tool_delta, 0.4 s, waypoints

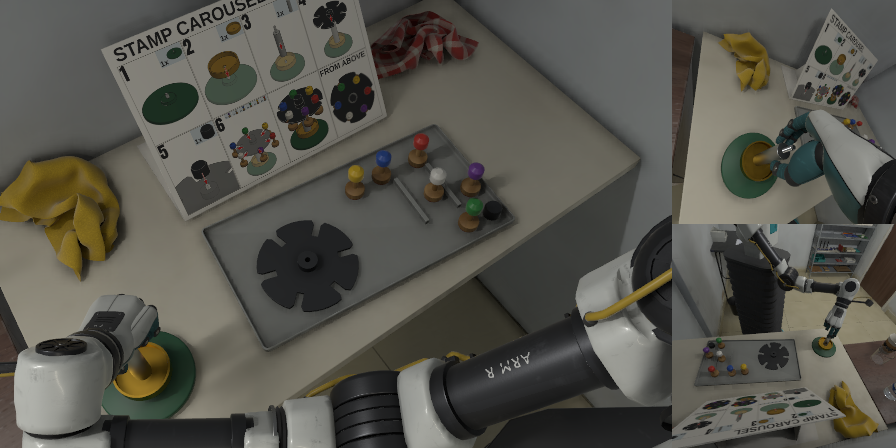R -258 760 271, 0 100 -1, 1 1 100, 25, tips 17 26 124, 24 66 126, 6 66 125, -10 43 56, -22 42 51. Base. Camera 885, 1 85 52, 100 -2 0

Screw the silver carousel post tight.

R499501500499499393512t499495500i499507500m500506500r500497508l500499506 B500500500
